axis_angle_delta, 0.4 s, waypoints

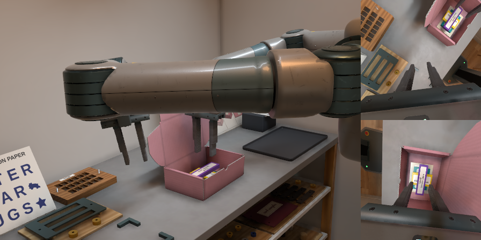R 643 -60 115, 0 1 -100, 100 8 0, 49. L 649 233 183, 1 -20 -98, -67 -73 15, 40. Base. Camera -241 964 646, 66 -69 -30, -73 -69 -4

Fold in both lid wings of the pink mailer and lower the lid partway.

right position: 1.9 -12.2 9.5; rotation: 0.97 0.25 -0.02 17.4; gripper: 3.9
left position: 2.6 -8.1 3.5; rotation: 0.24 0.03 -0.97 26.8
base: 0.0 0.0 0.0
